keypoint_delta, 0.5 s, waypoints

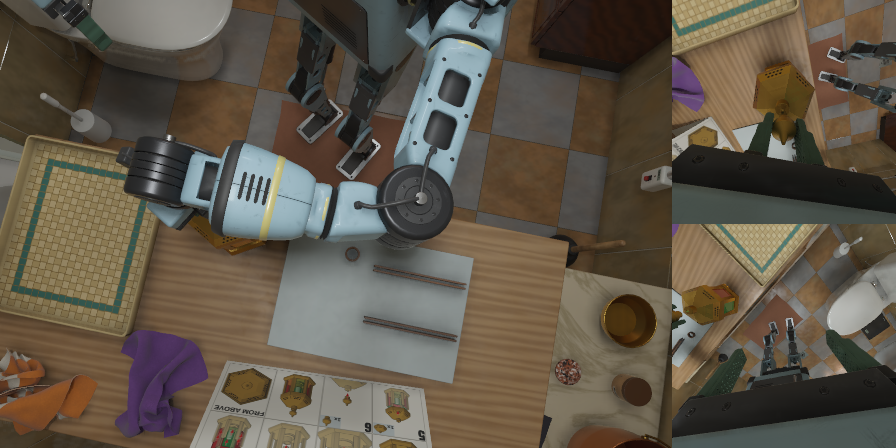R -360 600 361, 0 100 0, -73 0 68, 110. L -210 760 127, 1 100 0, 65 0 76, 29. Base. Camera 1028, 0 99 12, 100 0 0

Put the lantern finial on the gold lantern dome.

R501500499 L499510501494500498501500505 B500500500
